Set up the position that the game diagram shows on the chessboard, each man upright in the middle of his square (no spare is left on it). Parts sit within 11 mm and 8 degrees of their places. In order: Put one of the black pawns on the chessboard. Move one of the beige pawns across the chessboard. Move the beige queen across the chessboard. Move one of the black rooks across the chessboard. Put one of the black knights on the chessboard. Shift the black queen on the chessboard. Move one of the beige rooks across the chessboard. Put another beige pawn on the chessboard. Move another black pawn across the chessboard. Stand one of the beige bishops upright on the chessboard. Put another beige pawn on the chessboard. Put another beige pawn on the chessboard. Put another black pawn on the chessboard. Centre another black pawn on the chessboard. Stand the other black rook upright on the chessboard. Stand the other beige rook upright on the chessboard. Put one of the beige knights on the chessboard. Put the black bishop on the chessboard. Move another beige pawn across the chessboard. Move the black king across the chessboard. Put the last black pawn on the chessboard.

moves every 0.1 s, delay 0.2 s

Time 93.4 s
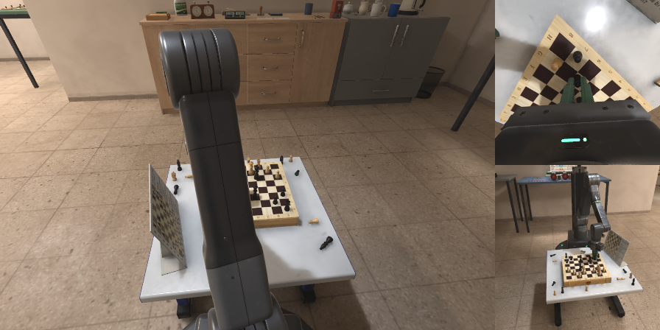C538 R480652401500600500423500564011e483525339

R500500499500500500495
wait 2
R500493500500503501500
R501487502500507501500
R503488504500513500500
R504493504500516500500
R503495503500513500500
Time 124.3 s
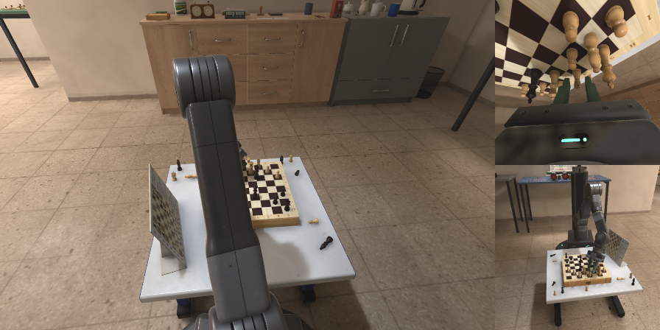C538 R494647447535583543423500564029e481537355

R503483509492491500500
R504491512489489500500
R504500512487487501500
R505506513486486502500
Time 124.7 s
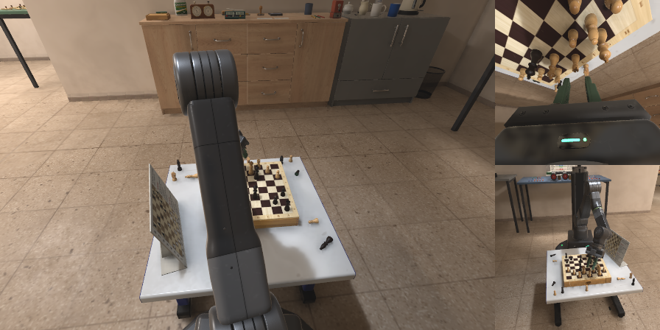C538 R495640450530588537416506554029e482536354

R506508515486484502500
R506509516487483503500
R506510517486482504500
R506511518486480505500
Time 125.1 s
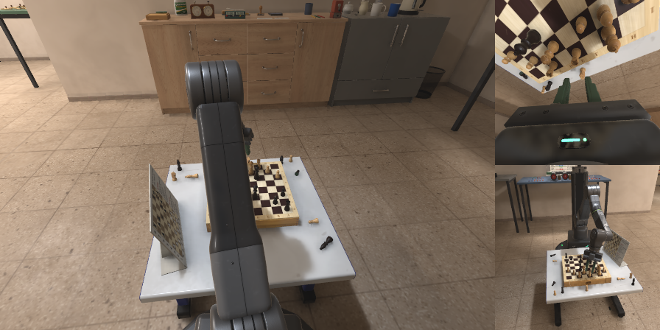C538 R497643457520595524406512531029e485543362

R506512519486478507500
R507513518487479507500
R506514516489481507500
R504513511493487505500
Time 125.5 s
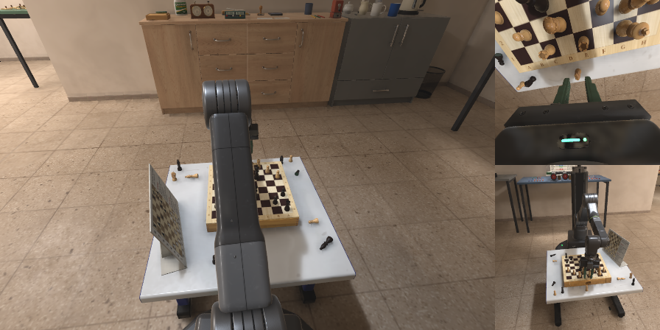C538 R500649465506600507400506498029e490557375

R502512505496494503500
R501507501499498501500
R500502500500499500500
hold
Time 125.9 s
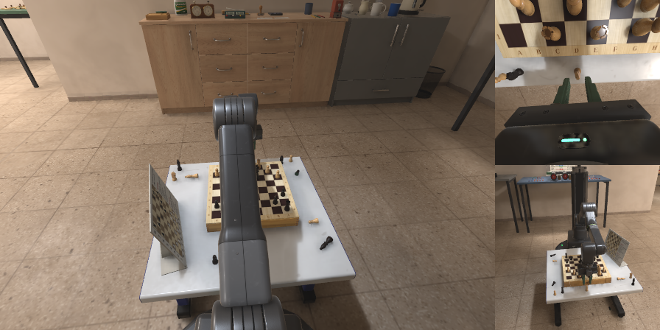C538 R501654468500600500401500485029e492566381

hold
R500507500
R499514500
R499517500
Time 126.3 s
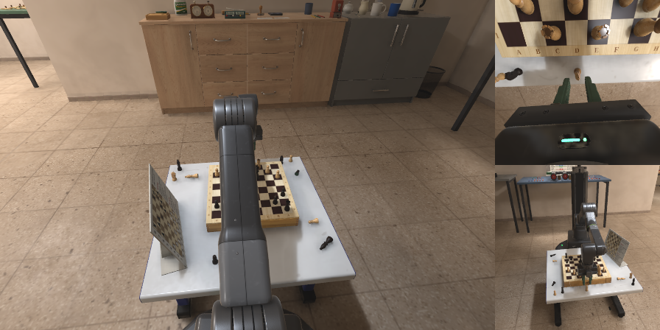C538 R501655469500600500401500484029e492567381

R500515499
R501512499
R500507499
R500503500
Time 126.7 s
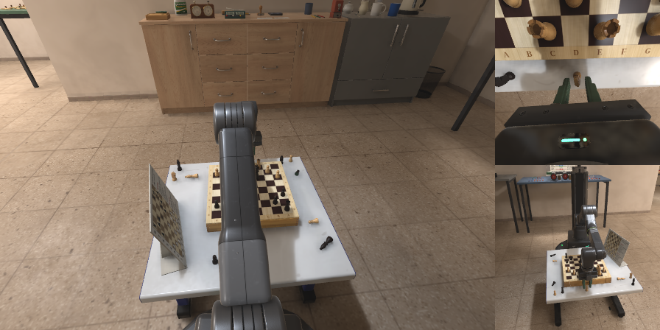C538 R501662468500600500401500485029e492570382

hold
hold
R500499499500500500472
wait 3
R500499500
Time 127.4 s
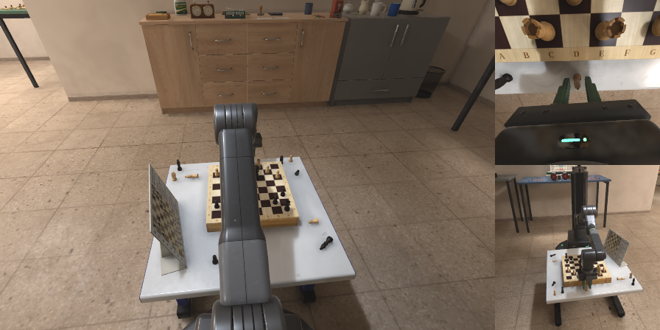C538 R501663468500600500401500485029e492570383

hold
hold
hold
R500486499
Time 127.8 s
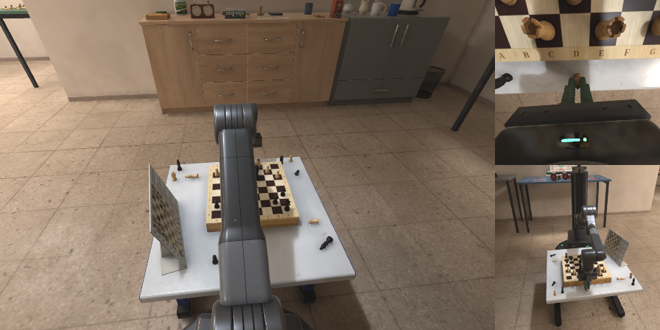C538 R500663468500600500401500485009e492571383

R500471499
R499457496
R497453491500501500500
R493454479
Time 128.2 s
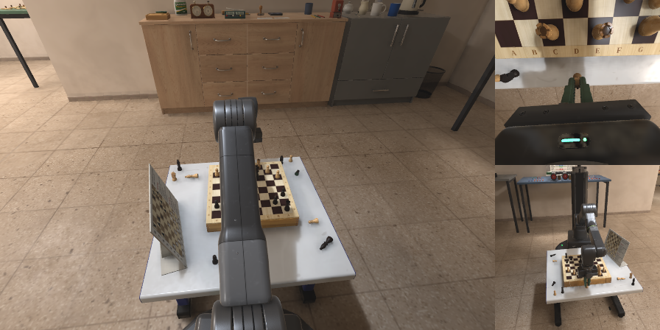C538 R500652468500600500401500485009e492565380

R489463467500501500500
R486476457500502500500
R484488452500502500500
R483497450499502500500
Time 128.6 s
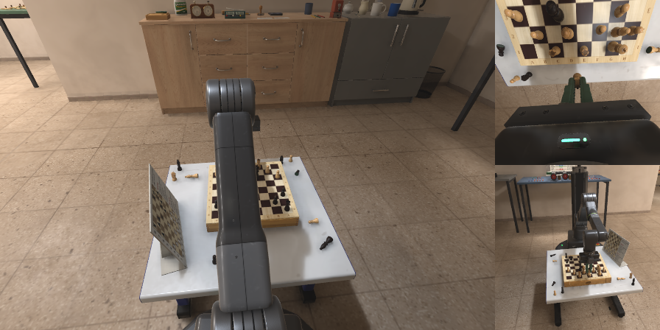C538 R496637455500600501401500487009e490547367

R483503450499502500500
R485513457500502500500
R489521466
R494523481499501501500
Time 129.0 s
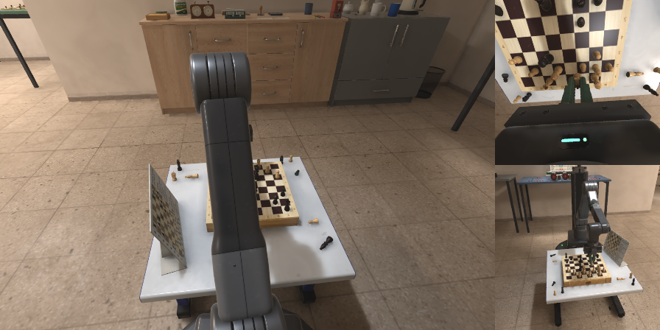C538 R489639434500600501401501490009e487534353

R498518494
R500510499500500500500
hold
hold
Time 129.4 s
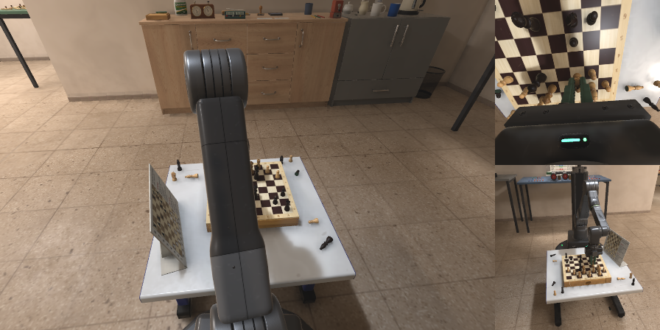C538 R487647429500600500400500491009e486534353

hold
R500505501
R500511501
R500512500
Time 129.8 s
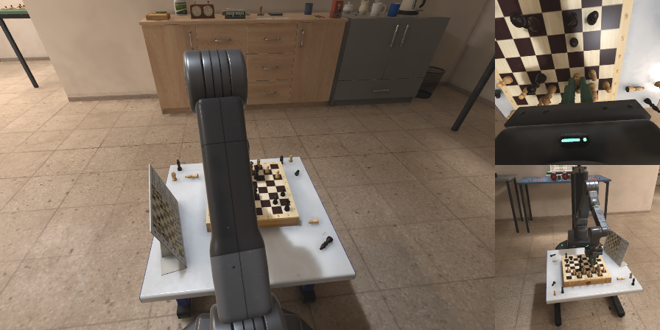C538 R487648430500600500400500491009e486535354

R500508500500500500516
hold
hold
hold
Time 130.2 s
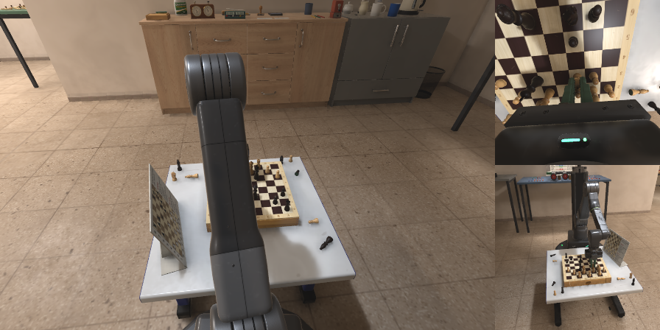C538 R487652430500600500400500491013e486537356

hold
hold
R501486499
R498472500
R485466506
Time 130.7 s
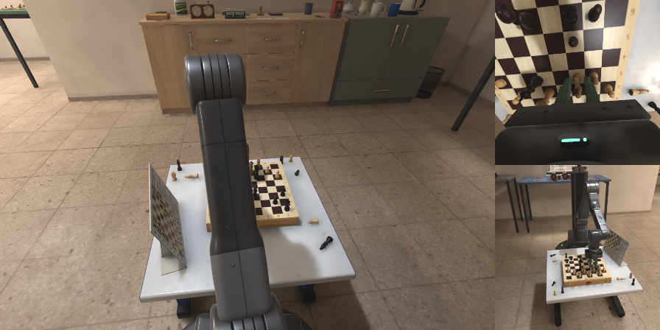C538 R487649430500600500400500491025e486536355

R471470514
R460483519
R454496522
R451505523
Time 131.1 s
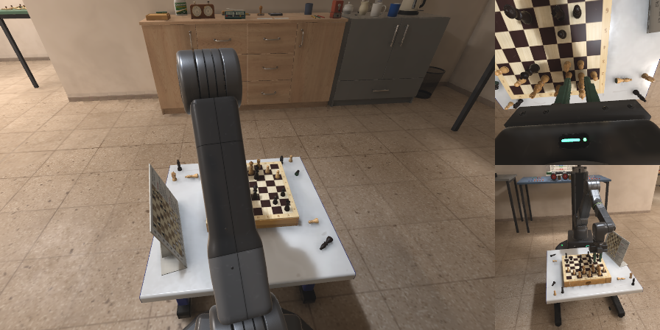C538 R476638435500600500400500491025e481535354

R451508523
R452510522
R452510522
R452510523
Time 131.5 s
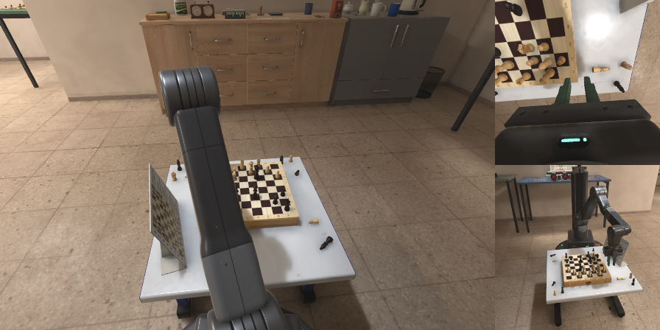C538 R454641445501600500400500491025e470546361

R452510523
R455511521
R460512518
R473513512
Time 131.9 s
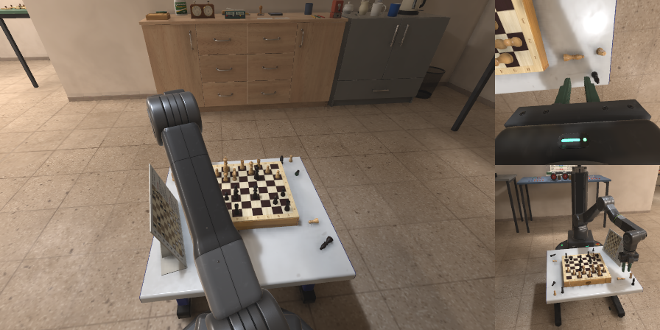C538 R433646455501600500400501491025e458564369

R486512507
R495506503
R499501500
hold
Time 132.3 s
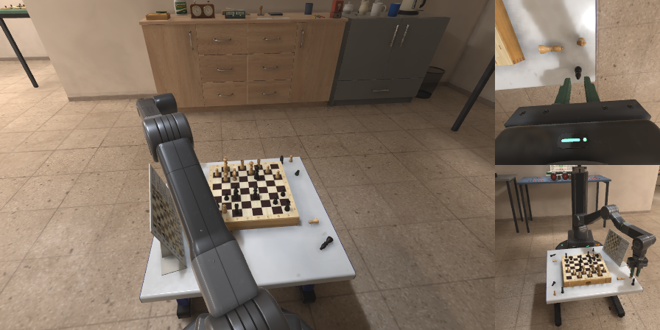C538 R425651459500600500400500491025e453574373

hold
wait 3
R502498499
hold
hold
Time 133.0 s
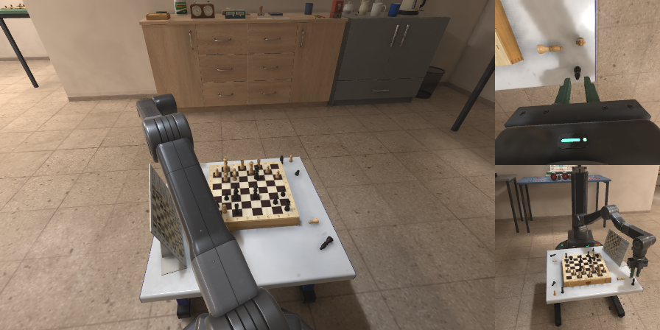C538 R425651459500600500400500491025e453573373

hold
R500509500
R500519501
R500523500
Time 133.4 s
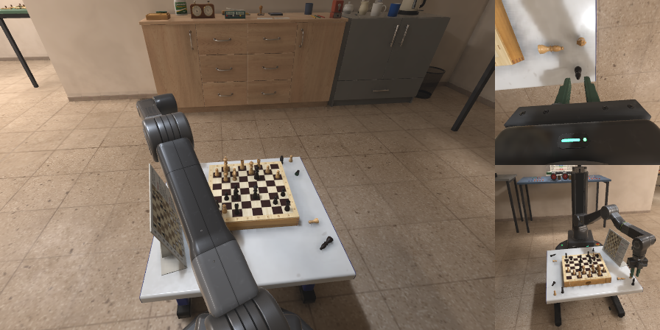C538 R425651459500600500400500491025e453574373

R501520500
R501515500
R501510500
R500504499
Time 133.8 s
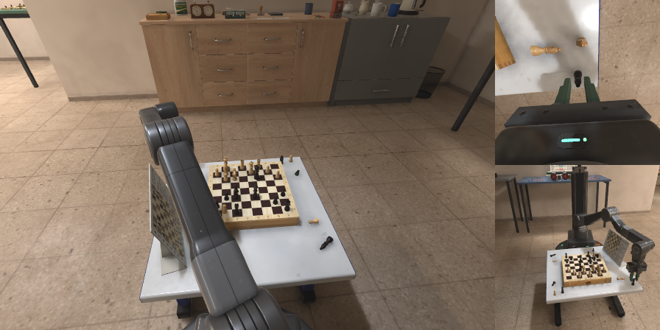C538 R425661459500600500400500491025e453578374

hold
hold
R501499500500500500483
hold
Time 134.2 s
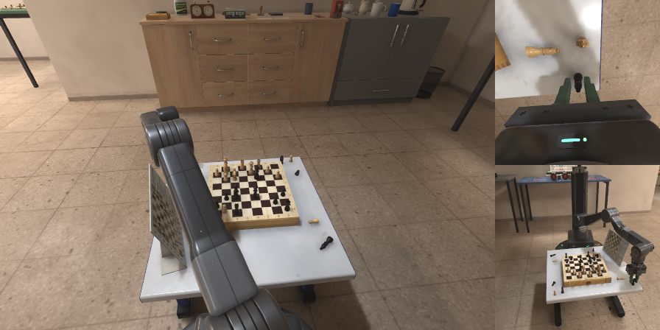C538 R425663459500600500400500491025e453578374

hold
R500498499
hold
hold
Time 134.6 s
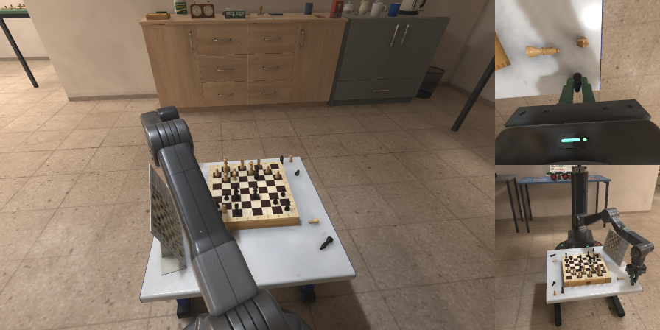C538 R426663459500600500400500491013e453578374

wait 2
R506490494
R512480486
R522477474
R531481464
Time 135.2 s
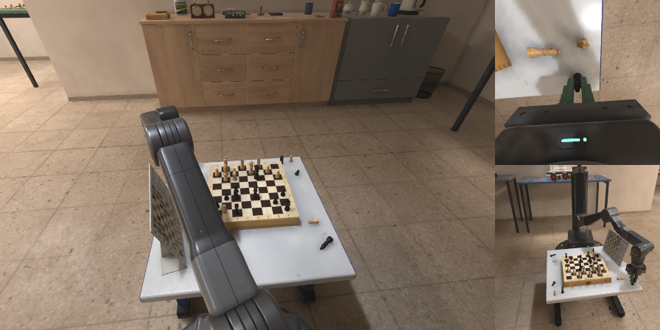C538 R427660457500600500400500491013e454572372

R536483460
R536485459
R536486459
R536486459
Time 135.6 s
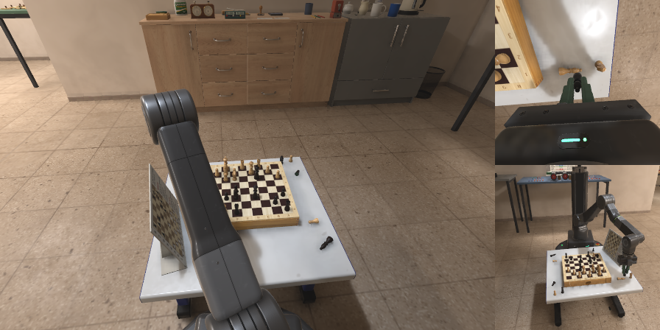C538 R440652442500600501400500491013e463549361

R536486459
R536486459
R536487459
R536487459
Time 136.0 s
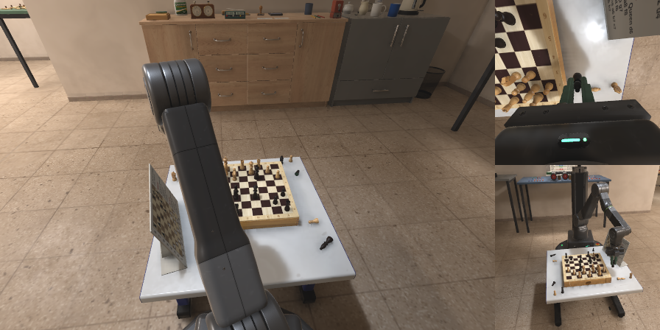C538 R456647424500600501400500491013e473533348

R536487459
R536489459
R534496461
R529504466
